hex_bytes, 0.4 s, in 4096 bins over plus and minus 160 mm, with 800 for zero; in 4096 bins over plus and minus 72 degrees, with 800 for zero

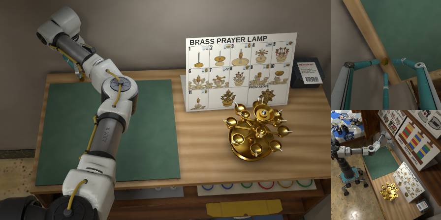R -314 1092 920, -3 99 14, -80 6 -60, 46, tips 0 -30 199, 25 15 200, -25 15 200. Base. Camera 1183, 2 83 55, 100 -3 0

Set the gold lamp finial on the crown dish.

7F48147FD803802800BCD800800800800800800800800800800813800
